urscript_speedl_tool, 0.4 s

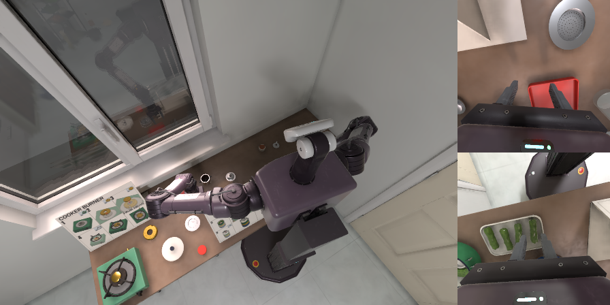R 319 1271 496, 0 100 0, -93 0 -37, 29. L -298 1277 443, 0 100 0, -97 0 -24, 66. Base. Camera 2118, -7 85 51, 100 8 0

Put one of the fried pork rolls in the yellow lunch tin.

speedl(in_tool([-0.001, -0.002, 0.015, 0.00, 0.00, 0.01]), a=5) # right
rq_move(187) # right
speedl(in_tool([0.000, 0.000, 0.000, 0.00, 0.00, 0.00]), a=5) # left
rq_move(103) # left
set_base([0.000, 0.000, 0.000])
